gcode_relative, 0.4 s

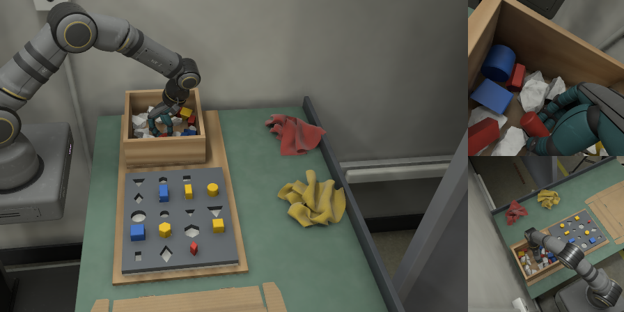R 424 173 43, 14 -19 -97, -85 48 -22, 19, tips 12 23 105, 18 54 105, 4 54 106. Base. Camera 421 -851 897, 15 72 -67, 99 -16 5

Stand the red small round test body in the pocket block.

G91 G1 X0.0 Y0.0 Z0.0 A0.0 B0.0 C0.0 S2.4
M100 (thumb) 0.9 8.9 -2.3
M100 (index) 0.0 -1.8 -1.1
M100 (middle) 0.0 -0.9 -0.6
